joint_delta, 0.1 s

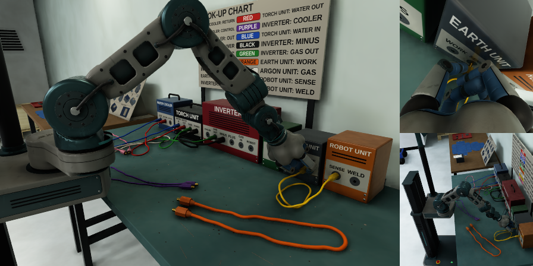R joints 70 -58 47 98 -9 -8 79, 705 -225 60, 70 1 -71, 2 -100 0, 11, tips 0 -8 156, -13 0 129, 0 22 159, 23 0 97. Torso joints 593. Base. Camera 88 -726 391, 45 85 -28, 88 -47 -2

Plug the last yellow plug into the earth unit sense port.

R493507506489500505501489t500513492i500500499m500483492r501500502
